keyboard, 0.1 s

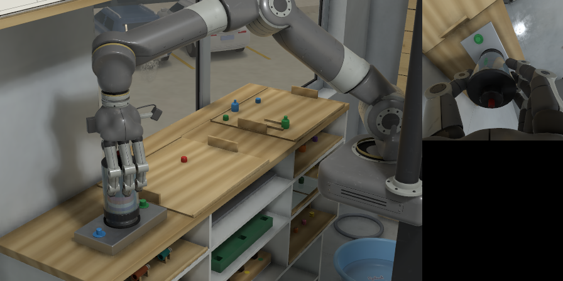R -195 679 1369, 0 100 -1, 42 -1 -91, 72, tips 0 -50 176, 30 34 178, 0 45 178, -30 33 178. Base. Camera 812, 0 39 92, 100 -1 0

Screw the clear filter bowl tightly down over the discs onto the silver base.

> e5 x15
